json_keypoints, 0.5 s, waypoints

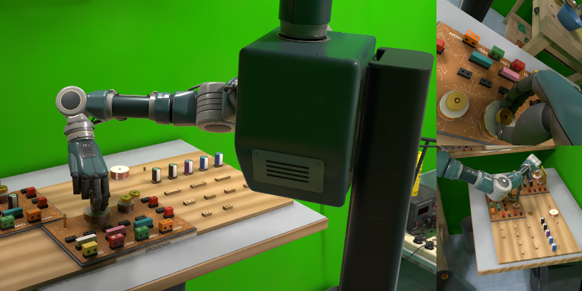R 521 -198 61, 0 0 -100, -72 69 0, 21, tips 15 26 125, 24 63 126, 6 63 125, -10 40 66, -22 39 59. Base. Camera -150 931 705, 31 -88 -36, -94 -35 4
{"arm": {"points": [521.3, -197.8, 181.0, 536.2, -212.1, 61.0, 506.4, -183.4, 61.0], "thumb": [14.9, 26.3, 125.0], "index": [24.1, 62.6, 125.6], "middle": [6.3, 62.9, 125.3], "ring": [-9.8, 40.4, 66.2], "little": [-21.5, 39.4, 59.3]}, "base": [0.0, 0.0, 0.000]}

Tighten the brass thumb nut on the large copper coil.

{"arm": {"points": [521.4, -197.5, 180.4, 525.8, -208.6, 60.5, 517.0, -187.2, 60.4], "thumb": [16.9, 46.2, 119.5], "index": [22.1, 53.8, 123.1], "middle": [5.9, 54.7, 122.0], "ring": [-9.8, 40.4, 63.2], "little": [-20.5, 39.5, 56.3]}, "base": [-0.1, 0.0, 0.000]}
